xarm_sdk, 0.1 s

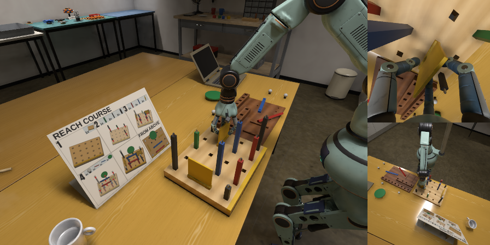R 442 163 824, -2 0 -100, 100 -3 -2, 39, tips 0 -29 146, 23 15 146, -22 14 146. Base. Camera 182 848 1373, 47 -67 -58, -82 -57 -1
arm.set_servo_cartesian([442.5, 162.8, 823.8, -179.0, 0.2, 88.5])
arm.set_gripper_position(233)
arm.move_thumb(0.0, -29.2, 146.3)
arm.move_index(23.0, 14.5, 145.9)
arm.move_middle(-22.1, 13.7, 146.3)
base.move(0.0, 0.0, 0.0)

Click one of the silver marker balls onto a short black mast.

arm.set_servo_cartesian([442.6, 162.8, 823.9, -179.0, 0.2, 88.5])
arm.set_gripper_position(253)
arm.move_thumb(0.0, -29.5, 146.5)
arm.move_index(24.7, 15.4, 145.8)
arm.move_middle(-25.1, 14.7, 146.3)
base.move(0.0, -0.2, 0.0)
